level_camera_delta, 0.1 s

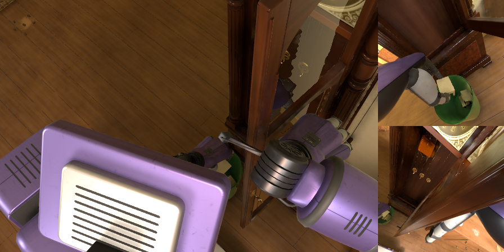R 182 1049 375, 0 100 0, 70 0 72, 168, tips 26 -18 216, 37 182 218, 7 183 219, -22 184 213, -49 181 180. L -28 1875 650, 7 100 6, -74 9 -67, 45, tips 26 -32 218, 26 -127 220, 11 -79 110, -18 -74 98, -38 -74 89. Camera 2264, -9 91 41, 100 10 0

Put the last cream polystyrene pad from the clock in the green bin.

R500500500 L505523508500500500485t501483498i501516497m500500500r500499499l501500500
